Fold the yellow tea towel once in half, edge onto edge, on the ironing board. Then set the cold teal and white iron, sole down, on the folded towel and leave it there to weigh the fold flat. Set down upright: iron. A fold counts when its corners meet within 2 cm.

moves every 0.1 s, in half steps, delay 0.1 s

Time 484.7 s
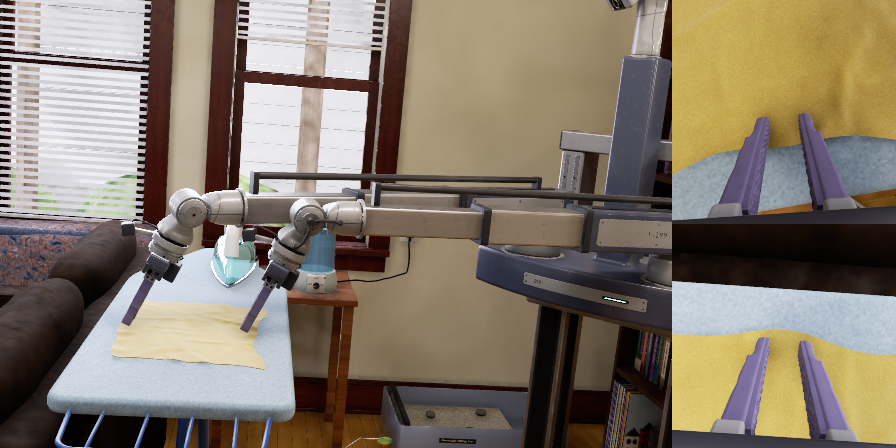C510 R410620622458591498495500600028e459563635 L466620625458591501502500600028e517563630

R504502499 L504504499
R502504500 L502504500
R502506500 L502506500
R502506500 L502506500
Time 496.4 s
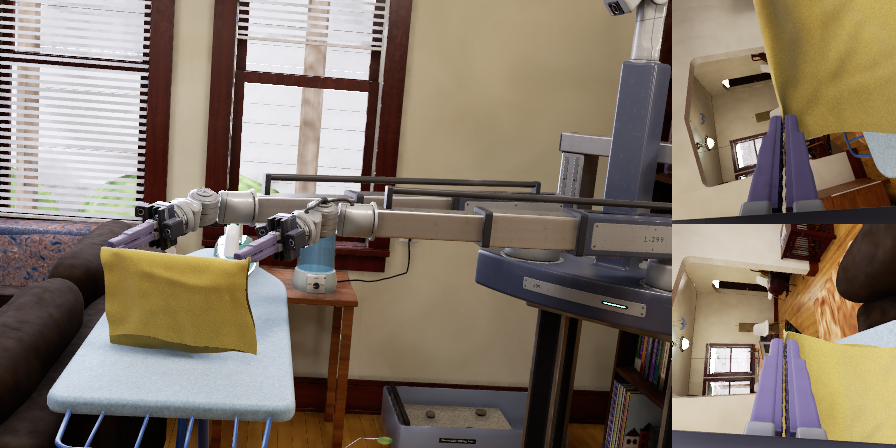C510 R408578593451520415509598518002e463565656 L464578588445520419516598513002e524565643

R504504518504500501500 L506504517504500501500
R506514538511500504500 L506512538511502502500
R506524558517500504500 L506524558516502501500
R507534570524500505500 L509534568520500500500
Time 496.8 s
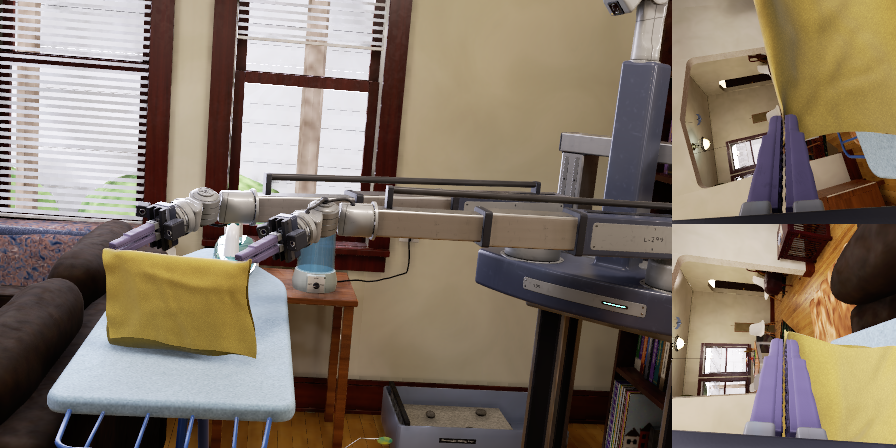C510 R409580598451524416507597523002e464565661 L464580593444524421516597518002e525565648

R508542574528498504500 L510542574526498498500
R509548572532498505500 L509546572529498500500
R508552566533498503500 L508552564533498499500
R506556558534498499500 L506556558534498499500
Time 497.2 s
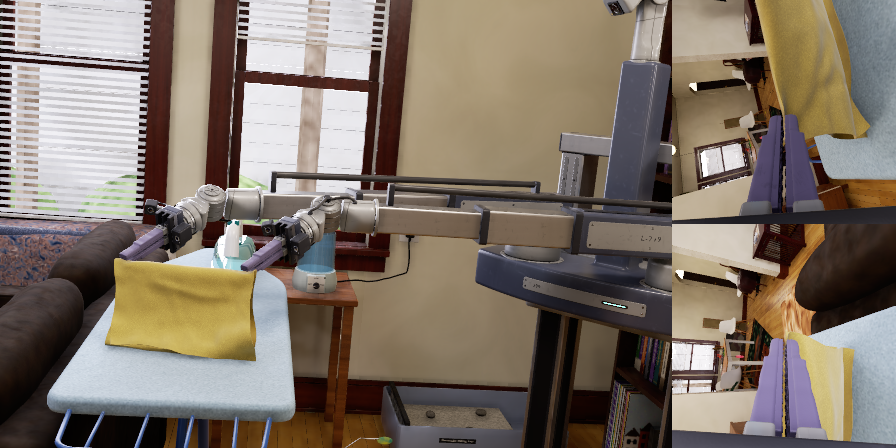C510 R410590613450539422504590542002e465565670 L466590608445539426516592536002e526565657

R505556552534500497500 L507556550536498498500
R506554548534500497500 L506554546536498498500
R505550544534500499500 L505550544536496498500
R505548540534500499500 L505548542536496498500
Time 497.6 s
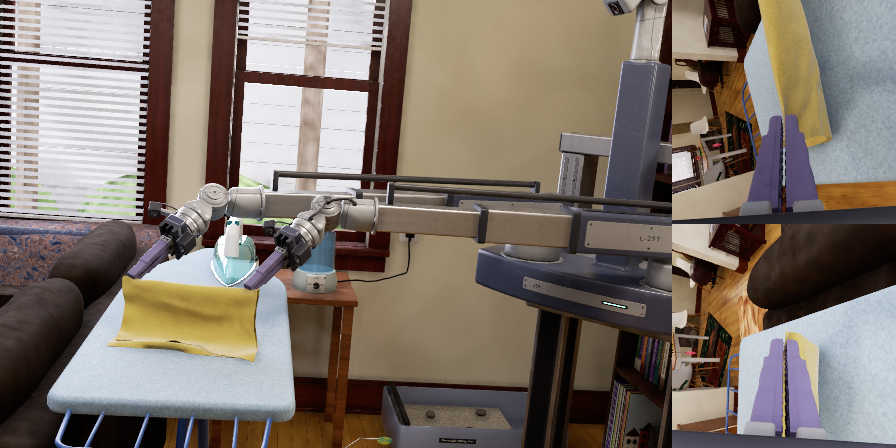C510 R411601624452557433505578562002e466565673 L467601618447557437517580558002e526565659

R504546538534500497500 L505546540536496498500
R506542538534500497500 L506542536536496498500
R506538538534500497500 L506538538536496498500
R505534540534502499500 L505536540536496498500
